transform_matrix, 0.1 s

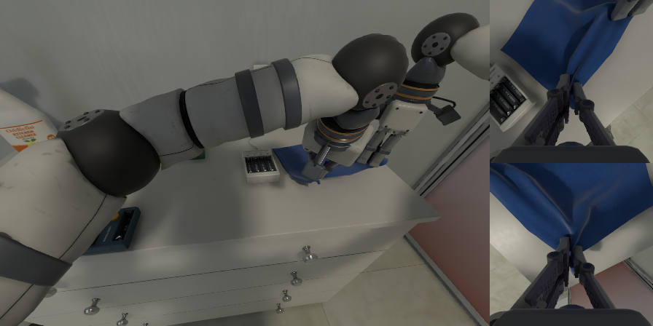R 446 -346 63, 4 -1 -100, 85 -53 4, 5. L 411 -202 69, 35 -21 -91, -69 -72 -10, 4. Camera 148 -10 328, 76 -9 -65, -12 -99 0
right matrix: 0.531 0.846 0.045 0.446 0.847 -0.531 -0.006 -0.346 0.019 0.041 -0.999 0.063; gripper: 0.005
left matrix: 0.633 -0.691 0.350 0.411 -0.664 -0.717 -0.212 -0.202 0.397 -0.098 -0.913 0.069; gripper: 0.004

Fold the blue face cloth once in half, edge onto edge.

right matrix: 0.578 0.804 0.136 0.418 0.815 -0.579 -0.040 -0.347 0.047 0.134 -0.990 0.112; gripper: 0.000
left matrix: 0.599 -0.735 0.319 0.394 -0.699 -0.674 -0.239 -0.200 0.390 -0.080 -0.917 0.118; gripper: 0.006
